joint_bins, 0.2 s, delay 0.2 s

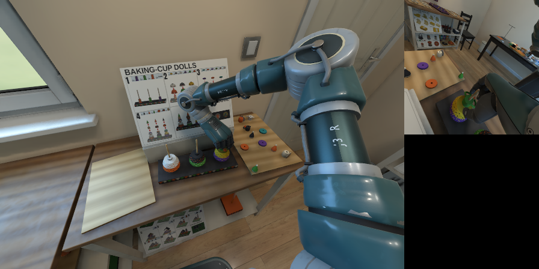R joints 119 25 -132 92 -59 105 22, 474 -198 879, 6 -21 -98, -85 -53 6, 22, tips 15 21 125, 15 74 126, 7 43 73, -10 42 64, -21 38 58. Torso joints 554. Base. Head -14 43. Camera 134 -23 1281, 71 -18 -69, -25 -97 0

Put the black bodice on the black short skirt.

130 129 129 129 129 130 128 57 128 128 128 128 128 128 128 128 128 128 127 129 128 128 128 128 128 128 128 128 128
